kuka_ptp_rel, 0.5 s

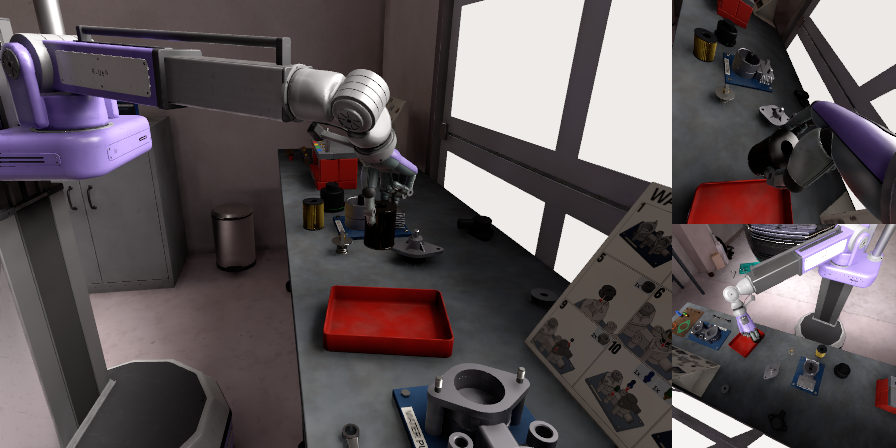R joints 31 87 219 37 -85 -89, 701 -257 172, 0 0 -100, 57 82 0, 49, tips 15 13 122, 24 77 123, 6 78 123, -8 29 65, -17 31 57. Torso joints 714. Camera 596 -965 431, 3 93 -37, 100 -3 0

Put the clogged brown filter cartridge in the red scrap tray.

PTP_REL {A1 5.35, A2 -3.64, A3 49.9, A4 0.02, A5 -0.30, A6 -6.47}
GRIP(34.6)
SET_thumb({thumb_x -1.1, thumb_y -8.0, thumb_z 2.0})
SET_index({index_x 0.8, index_y 3.7, index_z 0.3})
SET_middle({middle_x -0.1, middle_y 3.6, middle_z 1.0})
